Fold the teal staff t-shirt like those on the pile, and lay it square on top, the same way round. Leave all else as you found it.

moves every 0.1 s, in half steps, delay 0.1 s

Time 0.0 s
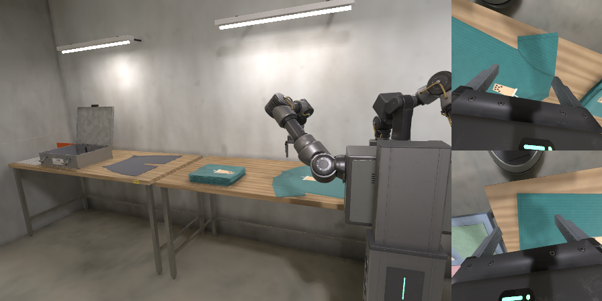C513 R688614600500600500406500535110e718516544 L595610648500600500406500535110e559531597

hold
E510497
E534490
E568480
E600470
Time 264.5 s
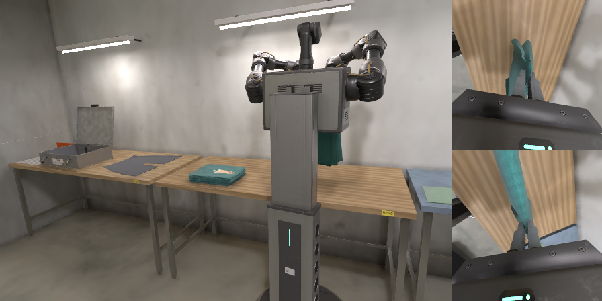C513 R659556686509599512556485582007e683464628 L617556715507599511556487582007e553471709

hold
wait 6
B500500501
B500500505
B500500511
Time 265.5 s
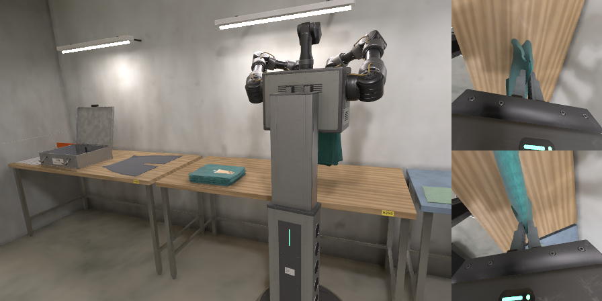C513 R659556686509599512556485582007e683464629 L616556715507599511556487582007e552471709

B500500518
B500500524
R496498500 B500500529
B500500534
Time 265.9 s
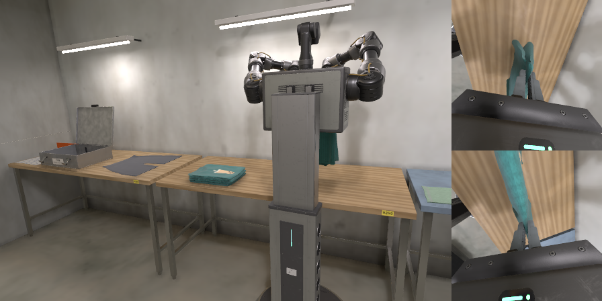C513 R651556691508599512550485585007e680464635 L607557717506599511550487585007e544471706

L497498499 B500500541
B500500546
R498500501 B500500551
L497500499 B500500556
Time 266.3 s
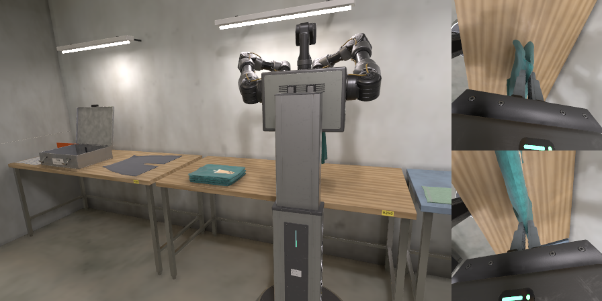C513 R635556699506599513538485591007e670464648 L588556719505599512538487591007e526471700

B500500560
R498498499 B500500565
B500500569
L498498498 B500500573
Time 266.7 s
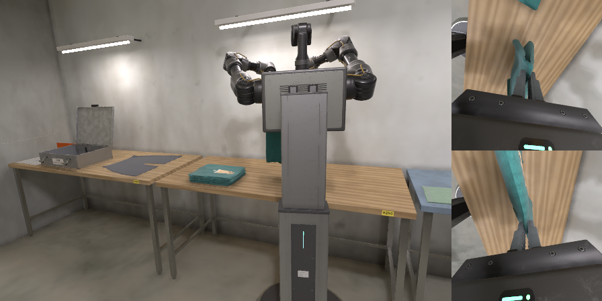C513 R610556707503599514520485597007e655464663 L560557717502599513520487597007e504471687

L498498498502498500500 B500500576
B500500578
R498498498500498500500 B500500580
B500500584
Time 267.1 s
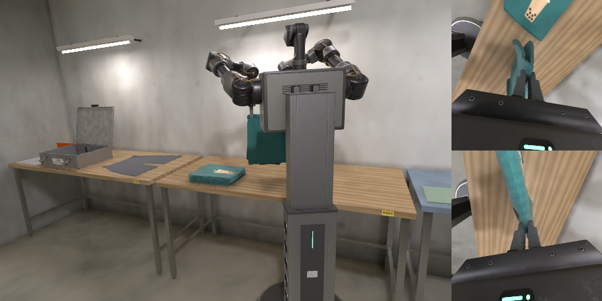C513 R579556710500599515497485599007e633464677 L528557708499599514496486599007e480471665

B500500585
B500500586
B500500587
B500500588
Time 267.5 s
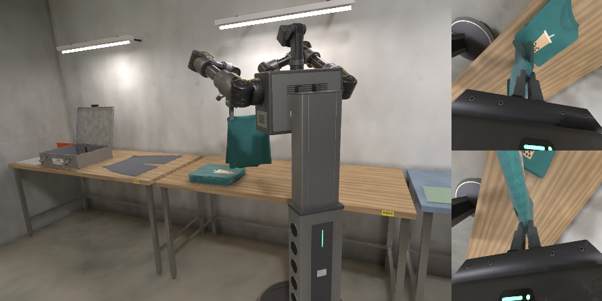C513 R545556704496599514472486595007e605464687 L496557690496599513472486595007e460471637

B500500588
B500500586
B500500586
B500500584
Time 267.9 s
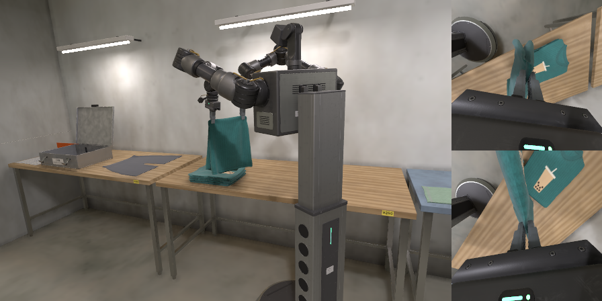C513 R513556690493599513448486584007e576464689 L469557664493599512448486584007e449471603

B500500582
B500500579
B500500577
B500500575
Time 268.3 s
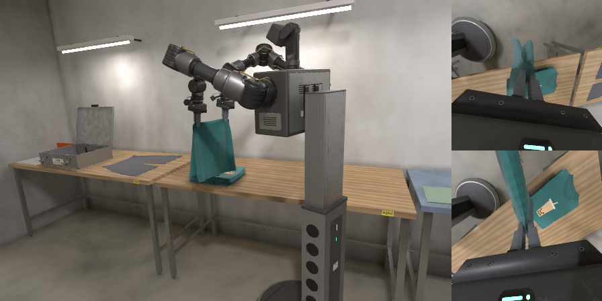C513 R488556670490599511430486570007e549464684 L452557634490599510430486570007e446471570

B500500571
B500500567
B500500562
B500500558
